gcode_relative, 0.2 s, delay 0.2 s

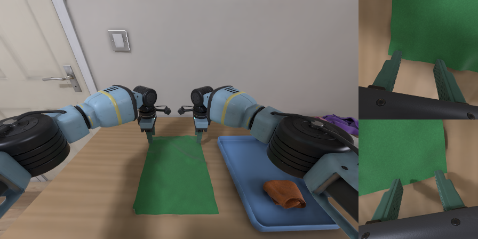R 697 -91 799, 3 0 -100, 100 1 3, 47. L 692 132 802, 3 0 -100, -100 0 -3, 47. Base. Head 0 32. Camera 248 0 1177, 85 0 -53, 0 -100 0

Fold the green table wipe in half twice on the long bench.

T1 G91 G1 X-12.7 Y-12.7 Z16.0 A0.8 B-0.2 C0.0 S46.9
T2 G91 G1 X-26.7 Y8.7 Z15.1 A0.1 B-0.8 C-3.4 S47.0
